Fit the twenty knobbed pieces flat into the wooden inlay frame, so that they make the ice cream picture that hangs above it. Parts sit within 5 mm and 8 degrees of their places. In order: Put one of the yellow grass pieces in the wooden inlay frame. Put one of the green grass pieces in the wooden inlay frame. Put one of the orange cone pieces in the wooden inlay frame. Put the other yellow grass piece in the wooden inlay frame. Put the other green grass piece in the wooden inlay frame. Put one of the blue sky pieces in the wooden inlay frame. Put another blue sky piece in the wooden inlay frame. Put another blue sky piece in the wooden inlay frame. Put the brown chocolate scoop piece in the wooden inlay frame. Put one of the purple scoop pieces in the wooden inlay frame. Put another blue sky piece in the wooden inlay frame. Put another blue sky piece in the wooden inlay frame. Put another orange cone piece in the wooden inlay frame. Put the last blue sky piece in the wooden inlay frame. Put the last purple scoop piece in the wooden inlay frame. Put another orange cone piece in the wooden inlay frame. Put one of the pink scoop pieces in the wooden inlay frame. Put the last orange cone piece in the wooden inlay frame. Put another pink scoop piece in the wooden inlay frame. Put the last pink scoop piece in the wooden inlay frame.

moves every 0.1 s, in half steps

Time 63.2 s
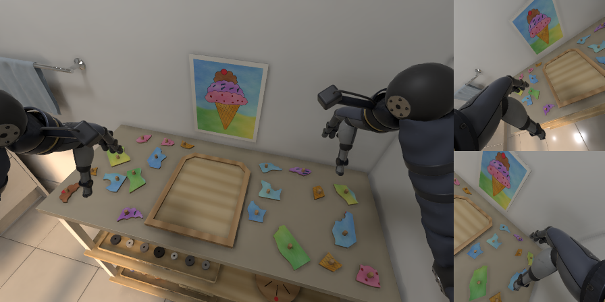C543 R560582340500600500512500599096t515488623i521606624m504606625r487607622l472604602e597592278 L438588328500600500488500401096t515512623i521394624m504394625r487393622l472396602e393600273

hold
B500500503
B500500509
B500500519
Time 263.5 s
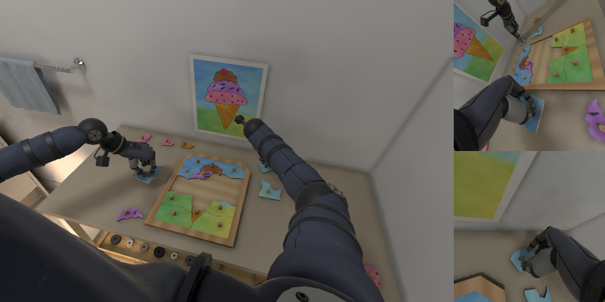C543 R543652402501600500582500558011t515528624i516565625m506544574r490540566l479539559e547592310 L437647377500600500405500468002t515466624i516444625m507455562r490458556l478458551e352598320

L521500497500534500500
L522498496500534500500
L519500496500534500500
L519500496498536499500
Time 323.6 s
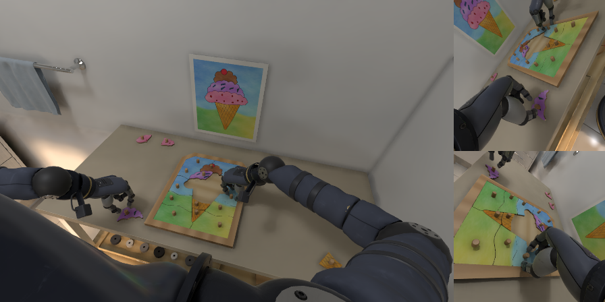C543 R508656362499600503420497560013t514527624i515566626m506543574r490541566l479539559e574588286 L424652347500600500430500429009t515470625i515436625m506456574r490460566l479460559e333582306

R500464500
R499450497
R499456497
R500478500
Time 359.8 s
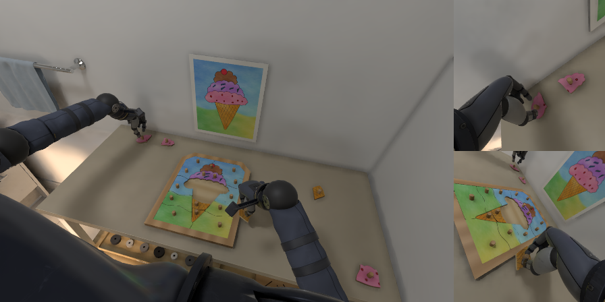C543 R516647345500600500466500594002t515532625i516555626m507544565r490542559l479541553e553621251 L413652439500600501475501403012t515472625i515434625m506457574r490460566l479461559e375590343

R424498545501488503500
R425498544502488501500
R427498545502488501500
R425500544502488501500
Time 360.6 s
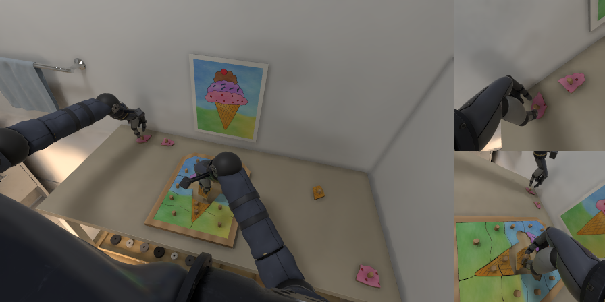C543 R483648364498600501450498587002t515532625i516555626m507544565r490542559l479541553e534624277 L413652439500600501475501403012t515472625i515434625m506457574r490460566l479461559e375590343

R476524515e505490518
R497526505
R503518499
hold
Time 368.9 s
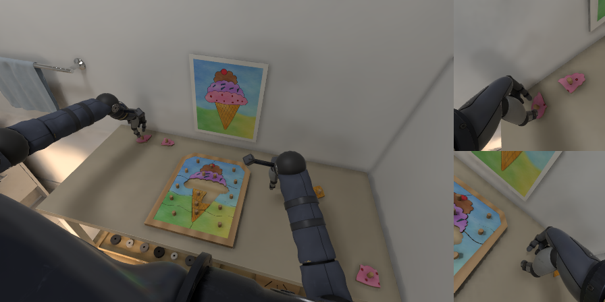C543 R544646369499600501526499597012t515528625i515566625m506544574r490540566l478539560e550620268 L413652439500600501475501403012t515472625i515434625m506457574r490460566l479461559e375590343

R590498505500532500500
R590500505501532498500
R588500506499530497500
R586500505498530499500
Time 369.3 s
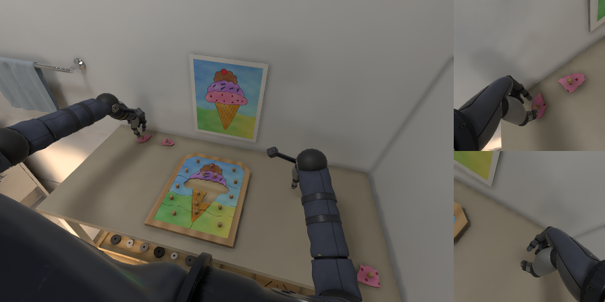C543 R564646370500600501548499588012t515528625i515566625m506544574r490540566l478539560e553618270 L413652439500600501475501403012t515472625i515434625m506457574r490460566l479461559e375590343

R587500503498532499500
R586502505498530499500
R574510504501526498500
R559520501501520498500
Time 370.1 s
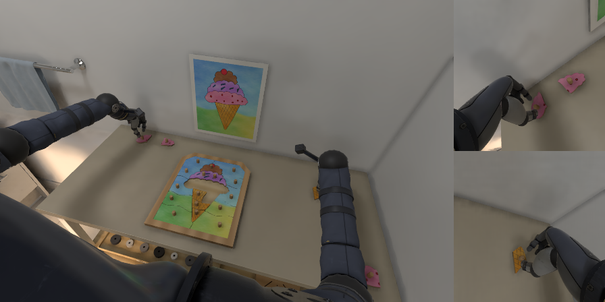C543 R587652371500600500570500571012t515528625i515566625m506544574r490540566l478539560e554615275 L413652439500600501475501403012t515472625i515434625m506457574r490460566l479461559e375590343

hold
R498500499
hold
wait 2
L499510502
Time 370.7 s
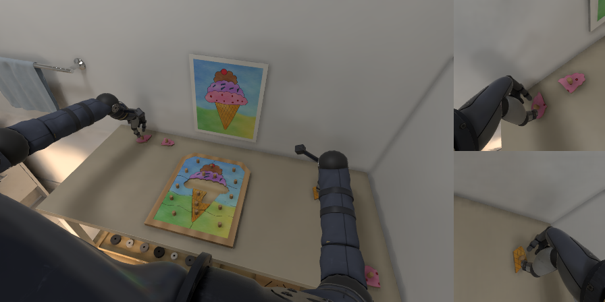C543 R587652371500600500570500571012t515528625i515566625m506544574r490540566l478539560e554615275 L413652439500600501475501403012t515472625i515434625m506457574r490460566l479461559e375590343

L498522503
L498526503
L499522502
L500516500
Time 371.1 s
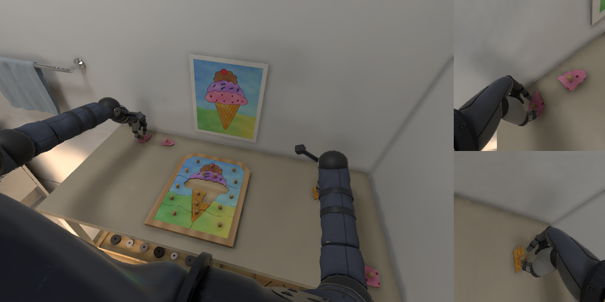C543 R587652371500600500570500571012t515528625i515566625m506544574r490540566l478539560e554615275 L412657440500600500475500403012t515472625i515434625m506457574r490460566l479461559e378591343

L500510500
L500504500
hold
hold
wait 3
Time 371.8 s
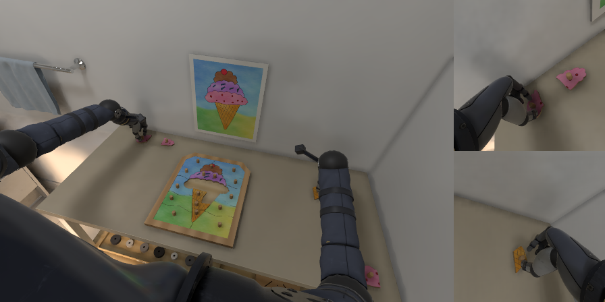C543 R587652371500600500570500571012t515528625i515566625m506544574r490540566l478539560e554615275 L412658440500600501475501403012t515472625i515434625m506457574r490460566l479461559e378591343

hold
L498500499
hold
hold
L500500500
hold
L500500500
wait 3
Lt500493500i500505500
hold
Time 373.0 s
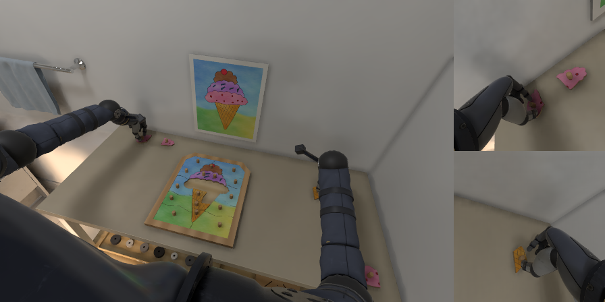C543 R587652371500600500570500571012t515528625i515566625m506544574r490540566l478539560e554615275 L412659440500600501475501403008t515469625i515436626m506457574r490460566l479461559e378591343

Li501506500
Lt500494500i501506500
Lt500494500i501506500
Lt500498499i500502499
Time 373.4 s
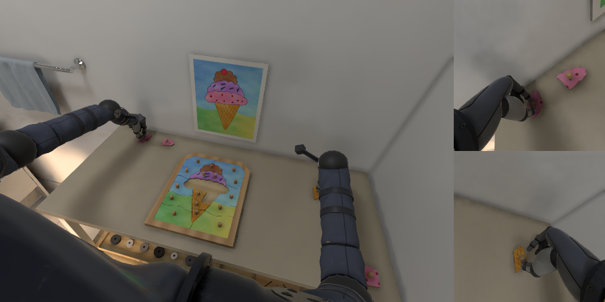C543 R587652371500600500570500571012t515528625i515566625m506544574r490540566l478539560e554615275 L412658440500600501475501403001t515464626i516441626m506456574r490460566l479461559e378591343

Lt501494498i501506498m500500499r500500499l500500499
Lt501492497i501508497m500500497r500500497l500500497
Lt501491497l501500497
Lm500500497r500500497
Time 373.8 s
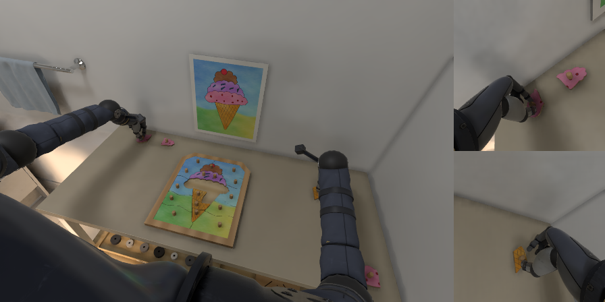C543 R587652371500600500570500571012t515528625i515566625m506544574r490540566l478539560e554615275 L412659440500600501475501403000t515464625i516441626m506456572r490460563l479461557e378591343

Lm500500497r500500497l501499498
Lm500500497l500500498
Lm500500497r500500497l500500498
hold
Lm500500497r500499498l500499498
hold
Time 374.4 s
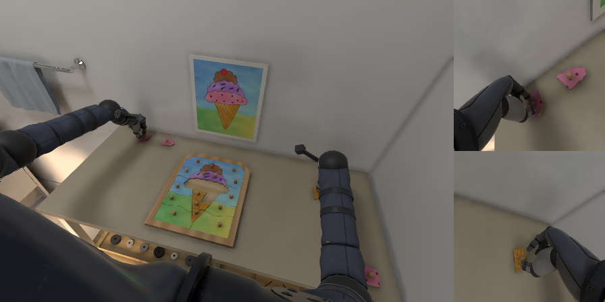C543 R587652371500600500570500571012t515528625i515566625m506544574r490540566l478539560e554615275 L412659440500600501475501403000t515464624i516441626m506456567r490459559l479460553e378591343

hold
Lm500500498r500499499l500499499
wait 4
L500486500
L501470498
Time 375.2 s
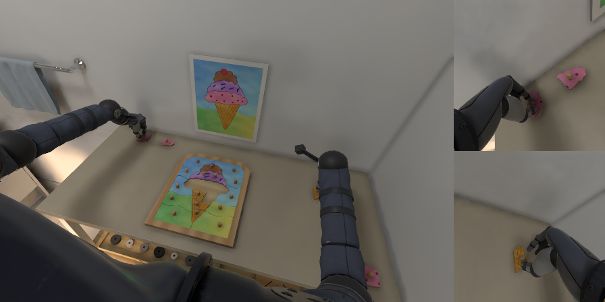C543 R587652371500600500570500571012t515528625i515566625m506544574r490540566l478539560e554615275 L412658440500600500475500403000t515464624i516441626m507456564r490458558l479459552e378591343

L503454495
L508446488500502500500
L530460470500506500500
L552480448500510500500
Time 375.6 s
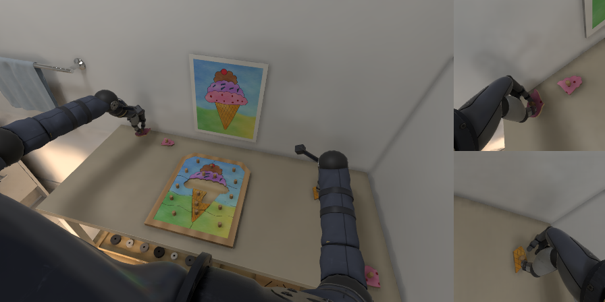C543 R587652371500600500570500571012t515528625i515566625m506544574r490540566l478539560e554615275 L415648436500600501473501404000t515464624i516441626m507456564r490458558l479459552e372589342

L561494437500512500500
L562498436498512499500
L563500434498510499500e489510488
L562500436500510500500e492508490
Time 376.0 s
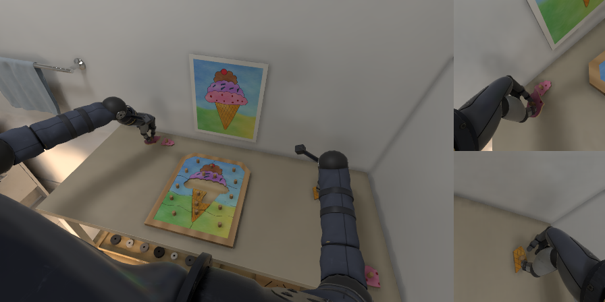C543 R587652371500600500570500571012t515528625i515566625m506544574r490540566l478539560e554615275 L429647422500600501465501406000t515464624i516441626m507456564r490458558l479459552e368592338

L562500436500512500500
L562502436498512499500
L562500436498512499500
L562500436500512500500
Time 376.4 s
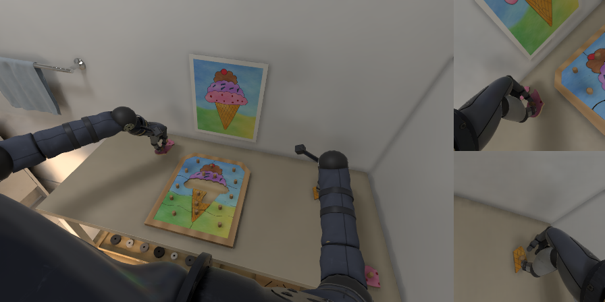C543 R587652371500600500570500571012t515528625i515566625m506544574r490540566l478539560e554615275 L443647408501600501457501410000t515464624i516441626m507456564r490458558l479459552e368596336

L563498439500512500500
R500500500 L564498437500512500500
L564500437500512500500
L562502436500512500500
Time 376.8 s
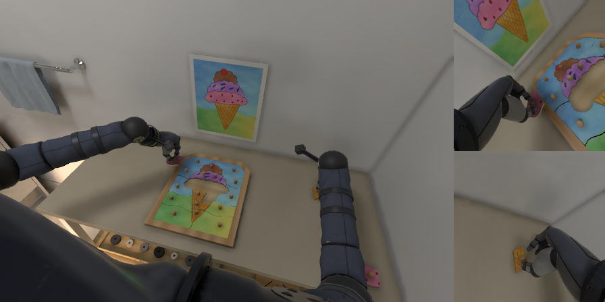C543 R587652371500600500570500571012t515528625i515566625m506544574r490540566l478539560e554615275 L456647394500600502449502414000t515464624i516441626m507456564r490458558l479459552e372600334

L562500436500512500500e526514501
L561500437500510500500e528514502
L553510446500510500500
L541522457498508499500
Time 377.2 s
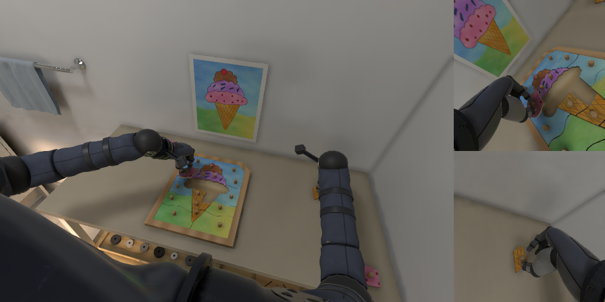C543 R587652371500600500570500571012t515528625i515566625m506544574r490540566l478539560e554615275 L470648380501600502442502419000t515464624i516441626m507456564r490458558l479459552e378603334

L522526478t500493498i501508497
L507528493500502500500
L499518497
hold
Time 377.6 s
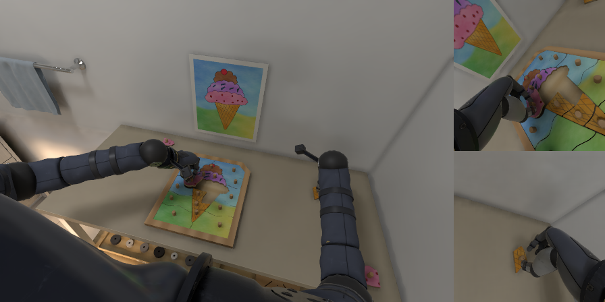C543 R587652371500600500570500571012t515528625i515566625m506544574r490540566l478539560e554615275 L472653377501600502440502420000t515464625i516442625m507456564r490458558l479459552e380606332

hold
hold
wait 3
L502502501500498500500
L503502499500496500500
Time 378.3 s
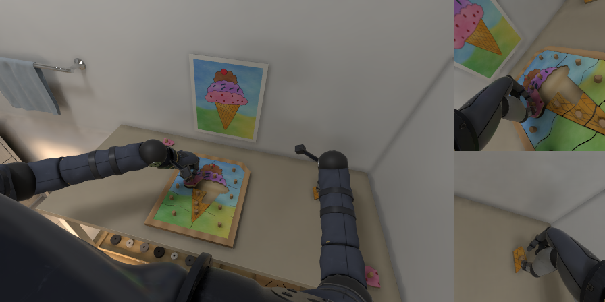C543 R587652371500600500570500571012t515528625i515566625m506544574r490540566l478539560e554615275 L472653378501600502441502420000t515464625i516442625m507456564r490458558l479459552e380606332

L503504499
L503506499
L500508500
L498508499
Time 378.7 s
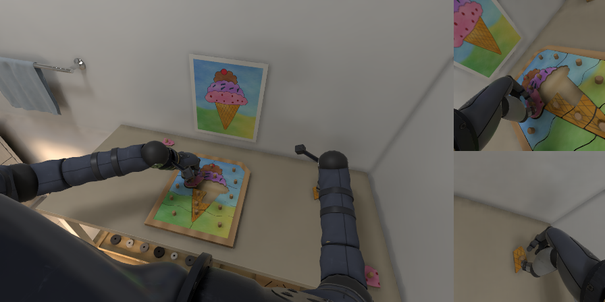C543 R587652371500600500570500571012t515528625i515566625m506544574r490540566l478539560e554615275 L473654378501600502441502419000t515464625i516442625m507456564r490458558l479459552e381607332

hold
hold
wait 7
L500502500
L500506500
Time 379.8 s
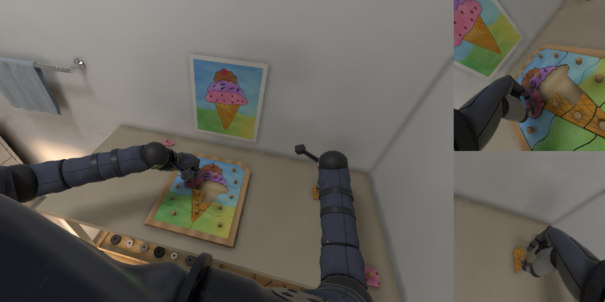C543 R587652371500600500570500571012t515528625i515566625m506544574r490540566l478539560e554615275 L473655378501600502441502419000t515464625i516442625m507456564r490458558l479459552e381607332

L501508498
L500508500
L500506500
hold
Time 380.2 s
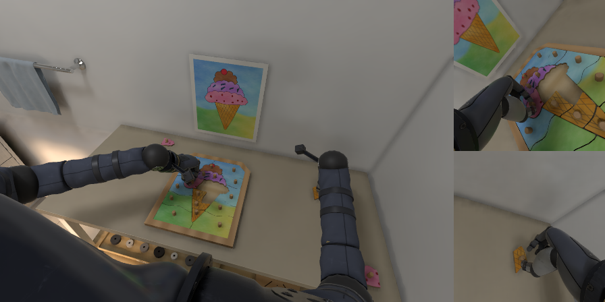C543 R587652371500600500570500571012t515528625i515566625m506544574r490540566l478539560e554615275 L473657377501600502441502419000t515464624i516442625m507456564r490458558l479459552e381608331

hold
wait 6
L500500500500498500500
L498500499
L498500499500498500500
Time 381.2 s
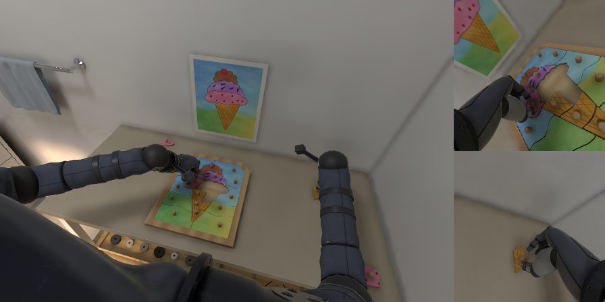C543 R587652371500600500570500571012t515528625i515566625m506544574r490540566l478539560e554615275 L473657377501600502442502418000t515464624i516441625m507456564r490458558l479459552e381608331

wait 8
Lt501496499i501504499
Lt500499500i500501500
Lt500502500i500498500
Lt500503500i500497500
Lt500504500i499496500
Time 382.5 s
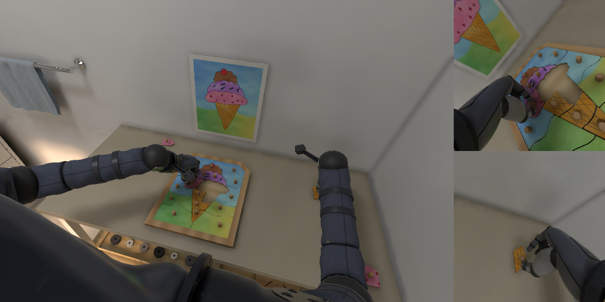C543 R587652371500600500570500571012t515528625i515566625m506544574r490540566l478539560e554615275 L473657377501600502443502418003t515466625i516439625m507456564r490458558l479459552e381608331

Lt500507500i499494500m500500502r500500502l500500502
Lt500508500i499497500r500501505
Li500498500m500501507r500500504l500502505
Lt500505500r500500503
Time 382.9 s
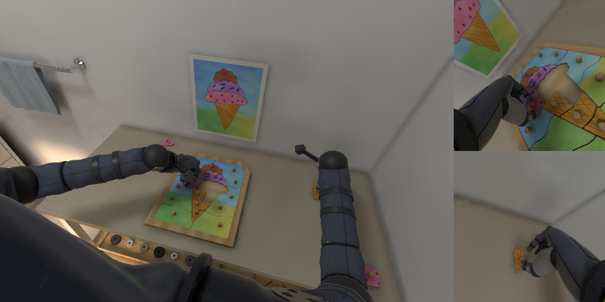C543 R587652371500600500570500571012t515528625i515566625m506544574r490540566l478539560e554615275 L473657377501600502443502418012t515473624i515435626m507456567r490459562l478460555e381608331

Lm500500504r500500502l500500503
Lt501502500m500499503r500500502l500500502
Lt501500500m500500502r500500502
Lt501498500
Lt500497500m499500502r500501501l501500501
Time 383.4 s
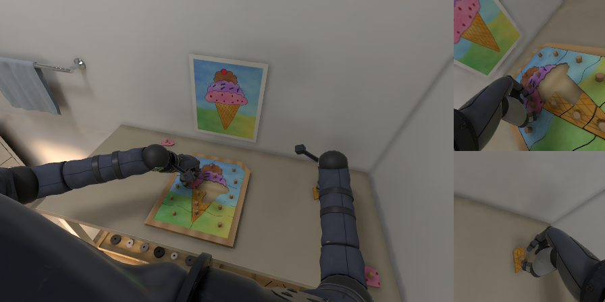C543 R587652371500600500570500571012t515528625i515566625m506544574r490540566l478539560e554615275 L473657377501600502443502418013t515474624i515434626m507457573r490459565l478461559e381608331

Lr500501501
Lt500498500
hold
L500492500r500500501
L500480500
L498464503
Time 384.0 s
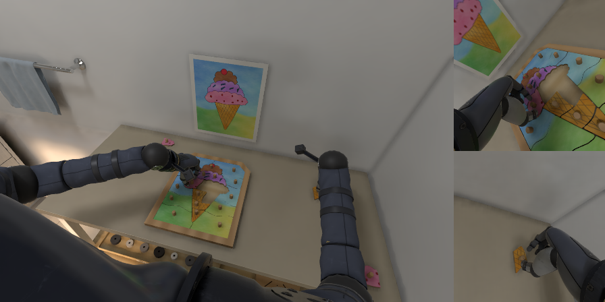C543 R587652371500600500570500571012t515528625i515566625m506544574r490540566l478539560e554615275 L473655377501600502443502418011t515472624i515434626m506457574r490460566l479461559e381607331

L494448508
L485452526497498501500
L470472552497494501500
L459492572500494500500e483474518
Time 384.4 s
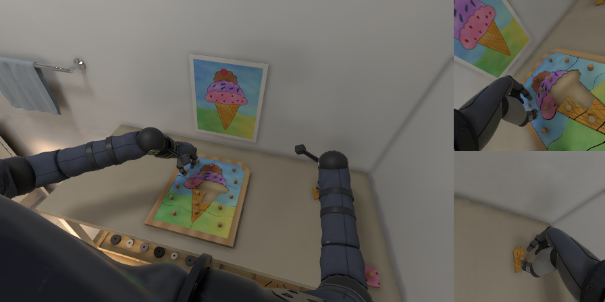C543 R587652371500600500570500571012t515528625i515566625m506544574r490540566l478539560e554615275 L469646383500600500444501417011t515472624i515434626m506457574r490460566l479461559e379603335

L456498576500494500500
L454500575500492500500
L454502575500492500500
L456500576500494500500
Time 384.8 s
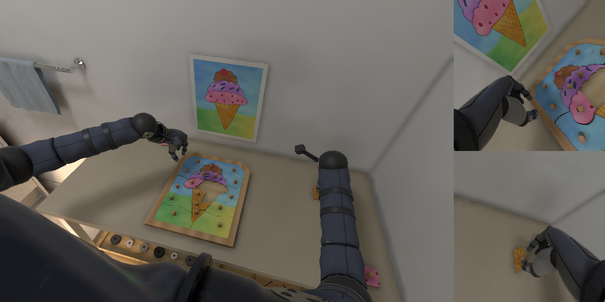C543 R587652371500600500570500571012t515528625i515566625m506544574r490540566l478539560e554616275 L459646400500600500449500414011t515472624i515434626m506457574r490460566l479461559e377598338

L455498578500494500500
L457498579502492501500
L458498578502492501500
L458498578500492500500
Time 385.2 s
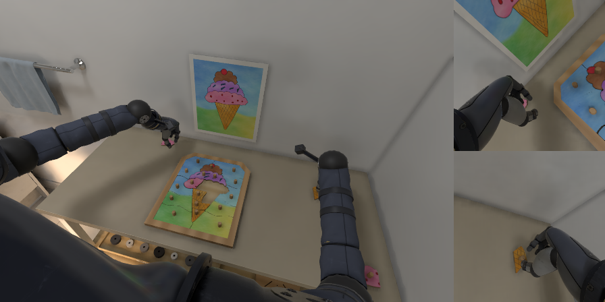C543 R587652371500600500570500571012t515528625i515566625m506544574r490540566l478539560e554616275 L450646418500600500453500412011t515472624i515434626m506457574r490460566l479461559e379594342

L455500578500492500500
L459506569500494500500
L467516557502496501500
L479524539502496501500
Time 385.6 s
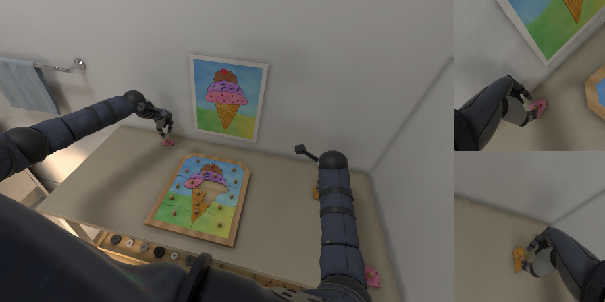C543 R587652371500600500570500571012t515528625i515566625m506544574r490540566l478539560e554616275 L441647433500600499457499410011t515472624i515434626m506457574r490460566l479461559e385591346

L490530515
L499524502
hold
hold
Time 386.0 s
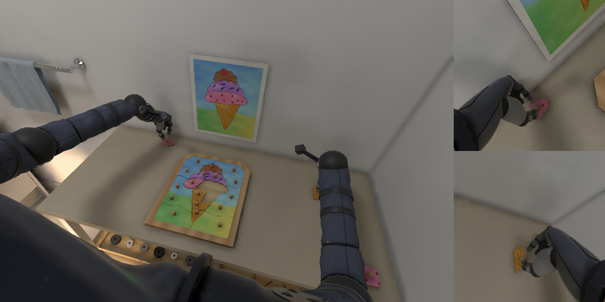C543 R587652371500600500570500571012t515528625i515566625m506544574r490540566l478539560e554616275 L440652435500600500458500409011t515472624i515434626m506457574r490460566l479461559e388592346

hold
hold
hold
R503510499
R504522501
